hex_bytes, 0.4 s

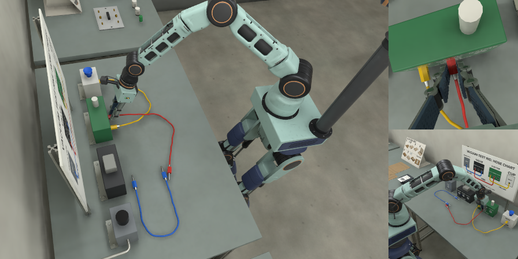R -212 994 725, -35 93 -13, -34 0 94, 16. Camera 1061, 11 82 56, 99 -13 0

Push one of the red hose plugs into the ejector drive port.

8217FC8117F57EF806BA2
